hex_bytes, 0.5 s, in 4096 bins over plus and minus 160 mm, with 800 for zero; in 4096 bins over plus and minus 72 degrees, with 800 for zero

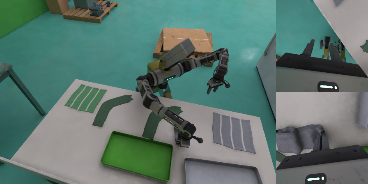R 290 1007 456, 2 100 8, -18 8 -98, 4. L 573 910 836, 0 100 0, -94 0 -35, 50. Base. Camera 1822, 0 74 68, 100 0 0

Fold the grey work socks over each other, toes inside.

8136CF652792802800FFF8008008008008008008C6800800800
